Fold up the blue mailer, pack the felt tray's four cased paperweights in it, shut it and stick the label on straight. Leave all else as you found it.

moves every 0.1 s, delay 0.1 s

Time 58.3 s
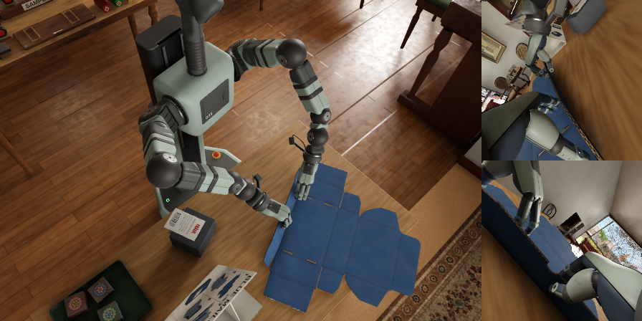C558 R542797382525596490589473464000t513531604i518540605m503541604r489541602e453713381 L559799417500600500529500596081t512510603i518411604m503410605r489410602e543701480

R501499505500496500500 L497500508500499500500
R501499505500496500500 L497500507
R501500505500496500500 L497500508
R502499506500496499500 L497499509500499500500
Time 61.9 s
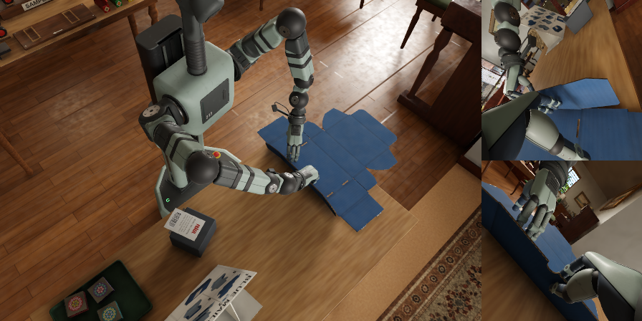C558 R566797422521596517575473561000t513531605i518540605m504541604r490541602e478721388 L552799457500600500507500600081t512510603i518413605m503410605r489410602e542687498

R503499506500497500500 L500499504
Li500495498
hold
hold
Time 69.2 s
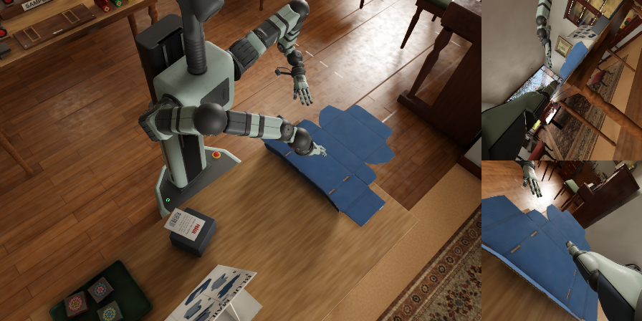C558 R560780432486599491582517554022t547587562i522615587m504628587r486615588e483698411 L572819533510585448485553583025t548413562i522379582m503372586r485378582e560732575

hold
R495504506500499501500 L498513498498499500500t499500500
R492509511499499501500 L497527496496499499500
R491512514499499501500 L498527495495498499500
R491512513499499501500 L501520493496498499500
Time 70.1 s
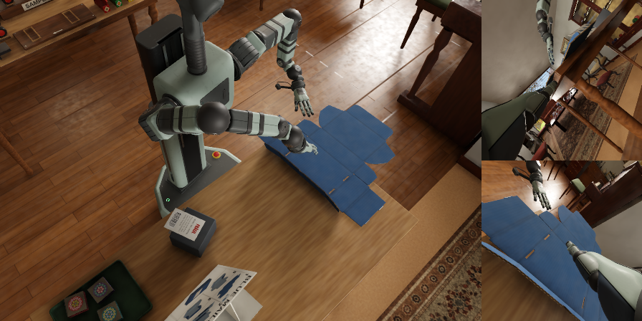C558 R555789440483598488580521556022t547587562i522615587m504628587r486615588e485699413 L575832525513580442484560578024t546413562i522379582m503372586r485378582e556748581

R493517508500499501500 L515499471
R494519507500499501500 L513498471
R495519505 L512498471t499500500
R495519503 L512497472
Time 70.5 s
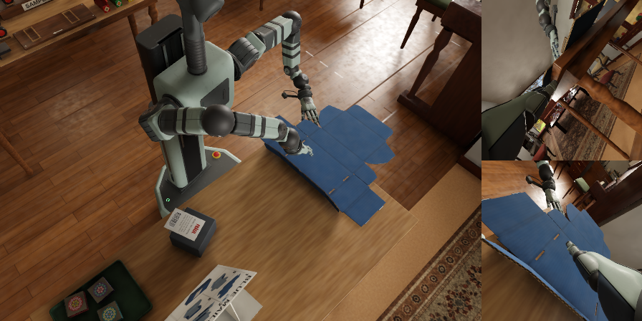C558 R553797443482597487579522557022t547587562i522615587m504628587r486615588e488702413 L581833512512580441484561578025t548413562i522379581m503372586r485378582e556750581

R495518501 L511496474
R496517501 L509496477
R497513500 L507496482
R498509500 L504495486
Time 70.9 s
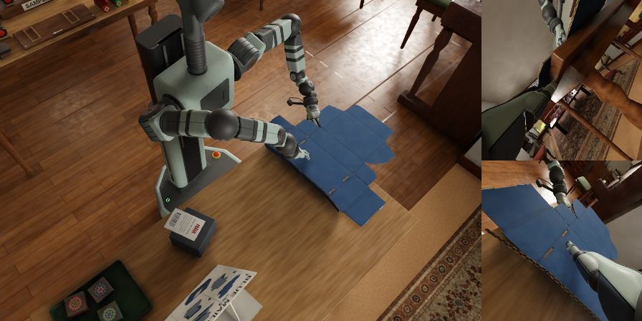C558 R551805444482597487579522557022t547587562i522615587m504628587r486615588e491706413 L586832501512580441484560578025t547413562i522379581m503372586r485378582e556753580

R499505500 L501496492e497504502
Rm499499501
Ri500503497m499499502
Ri500504496m498498503r500500501 L501499500
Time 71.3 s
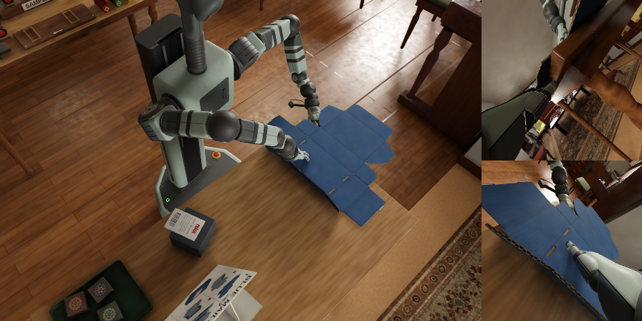C558 R551807444483598488579521557022t547587562i522616587m504628586r486615588e492707412 L587831498512580441484560578025t547413562i522379581m503372586r485378582e555754581

Rr500499502
R498502499i500499501m499496504 L500497497
R498503499i500497503m499499501 L500496494
R498505499i500497503m499500499r500502498 L499497495
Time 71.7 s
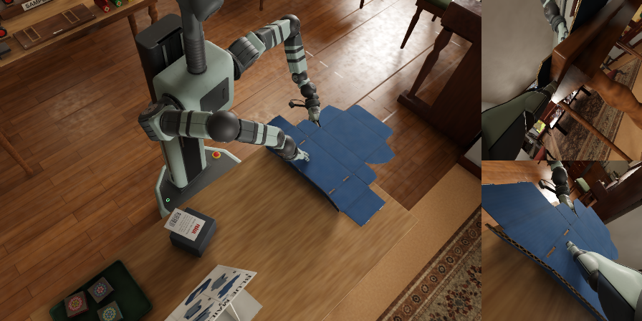C558 R551807444484598488579520557023t547587562i522618585m503628587r486615589e492708412 L587830498513580441484560578025t547413562i522379581m503372586r485378582e555754581

R498505499i500497502m500501499r499503496 L499497498
Ri500498502r499503496 L500494500
Ri499496503m500498502r499503496 L501490502501500500500
Ri499495505m501498502r500500499 L501487503502502500500
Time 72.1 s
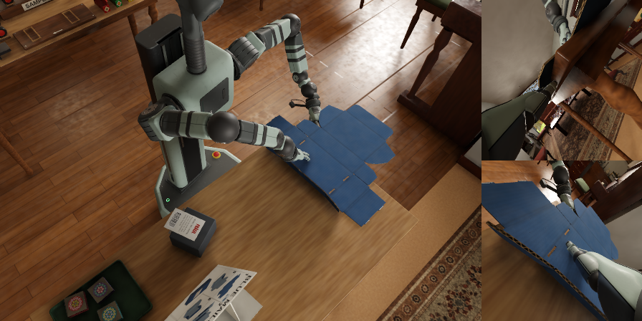C558 R551807444484598488580520557024t547587562i522616586m503631584r486619585e492708412 L588828497512580441483560578025t547413562i522379581m503372586r485378582e556753580

Rr501497503 L502486503504504500500e512475490
Ri499496504m501495505 L502486502505504501500
Ri499495504m501493507r501497503 L501484501505504501500m500498498
Ri499495505m500492508r500496504 L501483502505505501500m500498497
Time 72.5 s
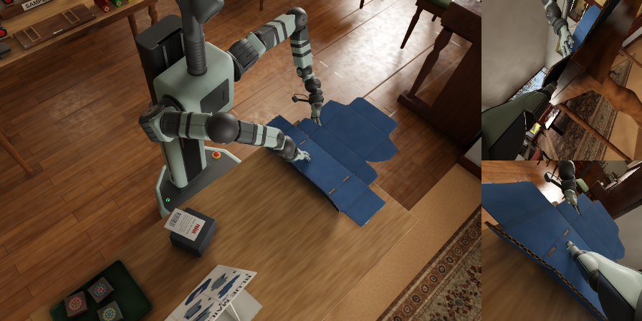C558 R552807444485598489580519557022t547587562i521615588m504629585r486617586e491709412 L589823498509584446487555583024t547413562i522379582m504373587r485378582e560743577

Rr500496505 L501483502505506501500i500499499m500498497
Rm500495506 L502483501506507500500
Ri499498502m500496505r501496504 L502482501507507500500e507471483
Ri500502498m501496505r501501499 L501481500508508501500i500499498
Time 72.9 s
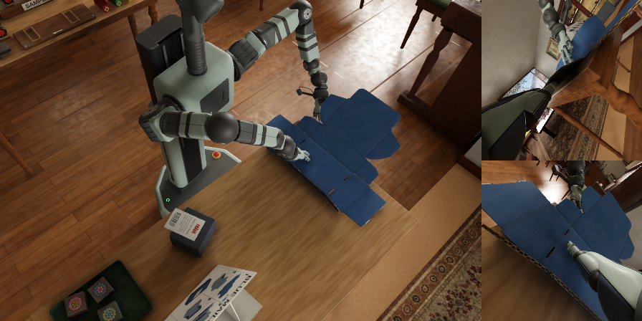C558 R552807444486598489580518557021t547587562i521613589m503628586r486615589e491708411 L589817500504588453495547588024t547413562i522380583m504372587r485378582e563731571

Ri500504496r500504496 L501480499509510500500t501500500m499498497
L501480497509510500500i501497496m499498498
Ri500504496m500494507r500504496 L500480496508510500500t499499500i501497496
Ri500504496r499503496 L499481495508510499500t499499499i501496495
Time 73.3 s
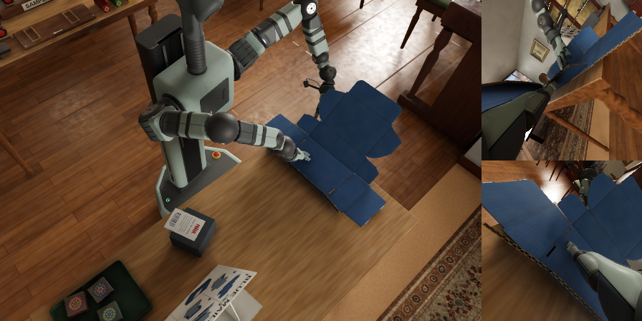C558 R552807443486598489580518557024t547587562i521617586m504630584r486619586e491708411 L590810499498594466507534594024t548413563i522382585m503370584r485378582e565718562

Ri500503496m500494507 L498482494508510499500t500500499
Ri500500499m500494506r499502497 L496484492507509499500i502495494
Ri500498502 L495486491506508499500t500500499
L494488491505508499500t500500501i502494493m501498498
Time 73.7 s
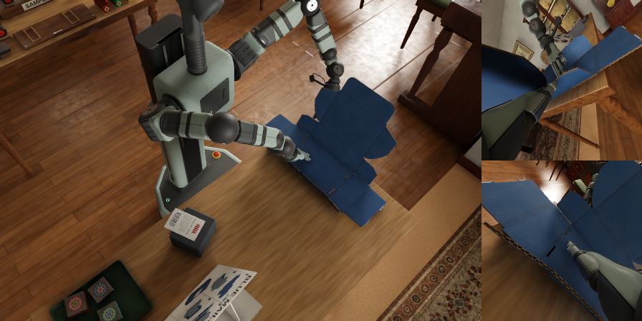C558 R552807444486598489580518557024t547587562i521618585m504629585r486620585e491708411 L589803497496598479521522595023t547413562i521384585m503371586r485378582e564708554

L494490492505507499500i503494493
Ri500501499m500498502 L495493495i503494493m502498498
L497497498500502499500t499500500m502498497
hold
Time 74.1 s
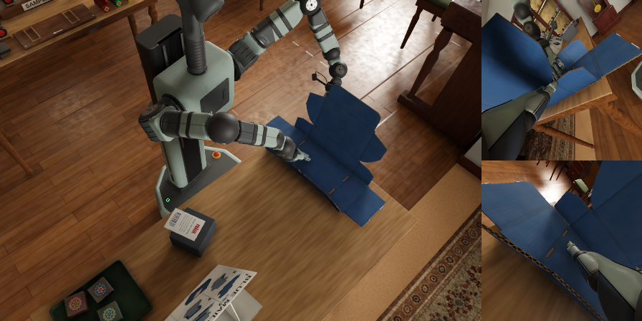C558 R552807444485598489580519557022t547587562i521615587m504628588r486620585e492708411 L588800495496599485528515595025t547413563i522381582m503370585r485378582e563703548

Ri500501499 Li503495494m502499499
L498499499m500498498
L495498495502502500500
Ri500499500 L491496491503503499500i503496495
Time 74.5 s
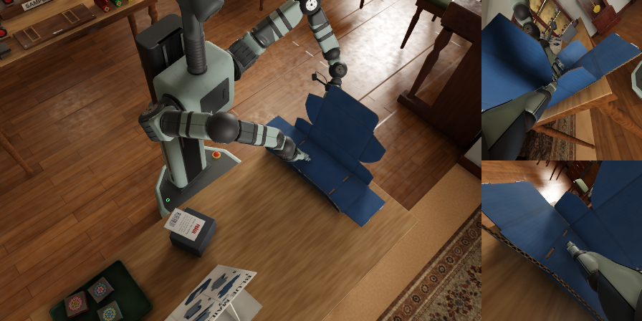C558 R552807444485598489580519557022t547587562i521616587m504628588r486620585e492708411 L588800495496599485529515595025t546413563i522380581m504370585r485378582e563703548

Rm500499502 L489497490503504499500i503496495m499500499
L489498490503503499500
Ri501504496 L490500491503503499500
L490501491502503499500i503496495m500499498
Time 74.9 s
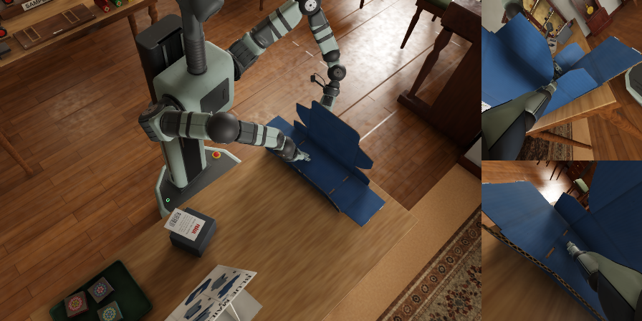C558 R552807444485598489580519557022t547587562i521615588m504629586r486620585e492708411 L584799491497600491533510594025t546413563i523378579m503372587r485378582e562699543

Ri501504496 L491502492502502499500m500499498
Ri501503497 L492503493502502499500i502498497m500499499
Ri500499501 L493504493502502499500i501500500
Ri499497503 L495504494502502499500i500501502m501498497
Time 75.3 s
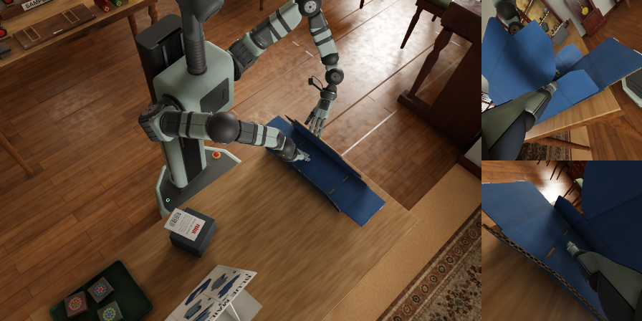C558 R551807443484598488580519557024t547587562i522619584m504630585r486620585e492708412 L581800487498600494537507593026t546413563i525375576m503372588r485378582e562698538

L496504495502502499500i498504505
Ri499500500 L496504496502501499500i498502503e502502496
Ri500504496 L497504498m501498496
L497503498501501500500m501498496
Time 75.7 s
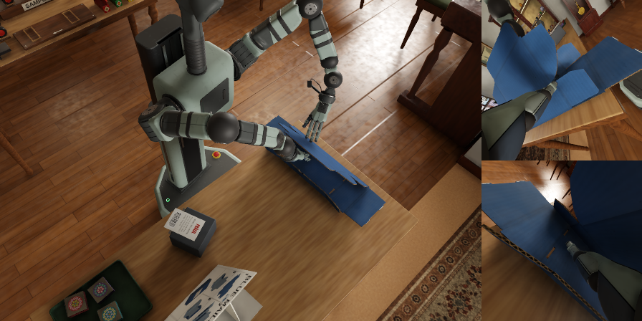C558 R551807444485598488580519557023t547587562i521616587m504629585r486620584e492708412 L579801485499600496538504592025t546413563i523379581m503373588r485378582e562698536

Ri501503496 Lm502498496
Ri500499501 Lm502498495
Ri500498503
hold
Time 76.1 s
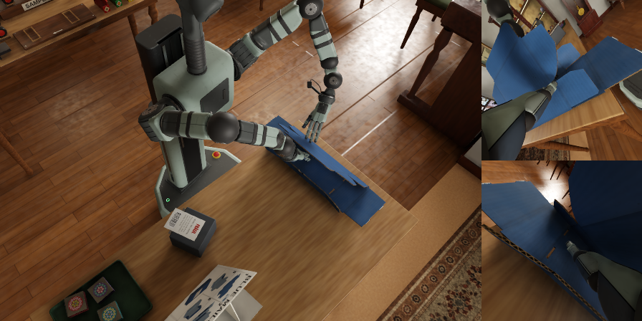C558 R551807444484598488580519557024t547587562i522617585m504630585r486620584e492708412 L579802485498600496539505592025t546413563i523378580m503372586r485378582e562698536

Ri500499501 Lm502500497
Ri500497503 L498502500m503498496
Ri500496504 L497503499m503498497
L496503498m503498499
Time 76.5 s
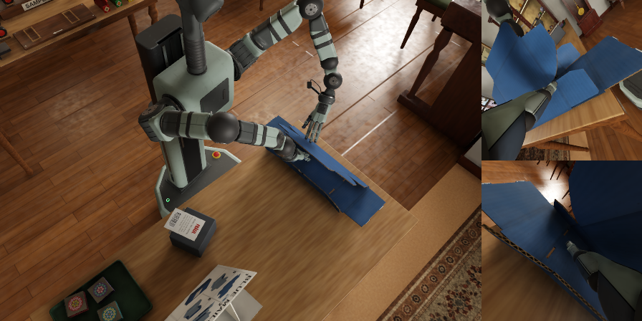C558 R551807444484598488580519557023t547587562i522616587m504629585r486620584e492708412 L579802485499600496539504592025t546413563i523378580m503372583r485378582e563698535

Ri499497502 L496503497
Ri499499500 L496504497m503498500
L496503498m503499500
Ri500499501 L497502499502500499500m504500501
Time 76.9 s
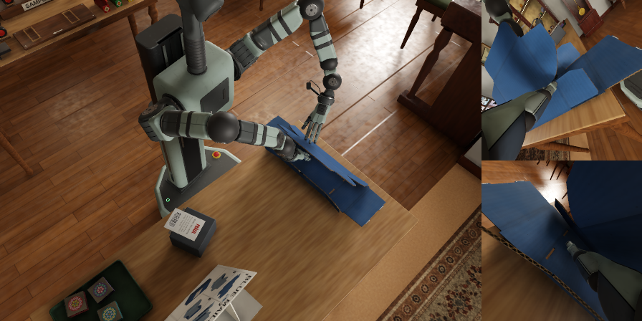C558 R552807444485598488580519557022t547587562i521615587m503629586r486620584e492708412 L579803484498600495538505592026t546413563i523378580m503370582r485378582e563699535

Ri501498503 Lm504500501
Ri501496504 Lm504500501
hold
Ri501496504m500497503r500502497 Lm504501501
Rm500498502 Lm504501502
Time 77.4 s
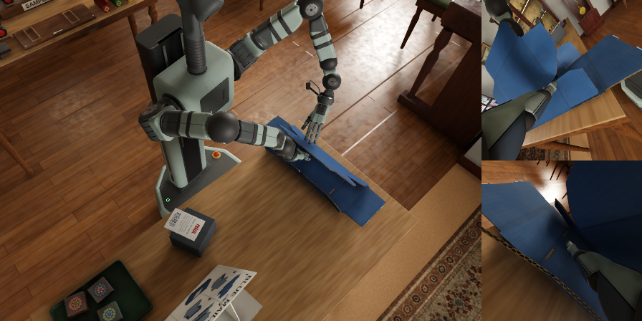C558 R552807444485598488580519557022t547587562i521614589m503629586r486620584e492708411 L579803484499600495538505592026t546413563i523378580m503370583r485378582e563699535

Ri501497503
Ri501500500
Ri501504496 Lm504502503
hold
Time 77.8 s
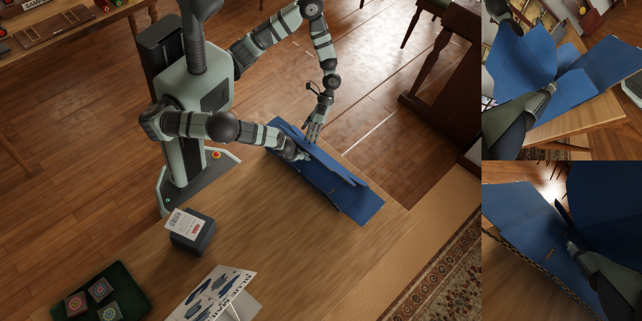C558 R552807444484598488580519557022t547587562i521614588m503629586r486620584e492708411 L579803484499600495538505592026t546413563i523378580m504370584r485378582e563699535

Ri501504496
Ri501503496m500497503 Lm503502503
R498503500i500503496m500497503 Lm503503503
Ri499499501 Lm503504504
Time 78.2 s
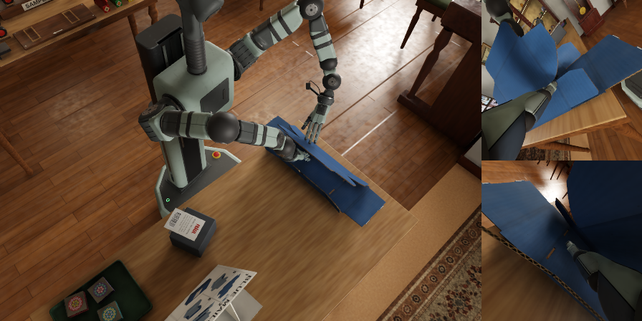C558 R551807444484598488580520557024t547587562i522618584m503630584r486620584e492708412 L578803484499600495538506592026t546413563i523378580m504371586r485378582e563699535

Lm503501501
Rm500497503
hold
Rm500498502
Lm504501500
Rr500503496 Lm504501499
Lm504501499
Lm504501499
Lm504501498
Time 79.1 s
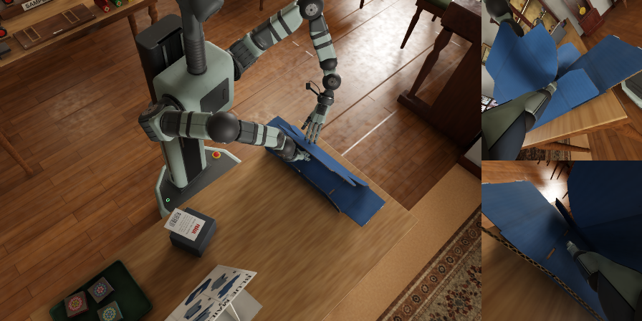C558 R551808444484598488580520557024t547587562i521617585m503630584r486620584e492708412 L578802484499600495538506592026t546413563i523378580m504372586r485378582e563699535

Rm500498502
Lm503503501
Ri500501499 Lm503503501
Lm503502501
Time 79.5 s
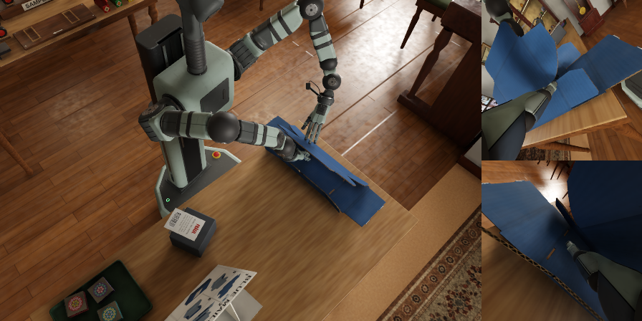C558 R551808444484598488580520557024t547587562i521618585m503630583r486620584e492708412 L578803484499600495538505592026t546413563i523378580m504371583r485378582e563699535

Rm501498502
Ri500499501 Lm504502503
Rr499503496
Rm500498502
Lm504502504
Rm500498501
hold
Lm503503504
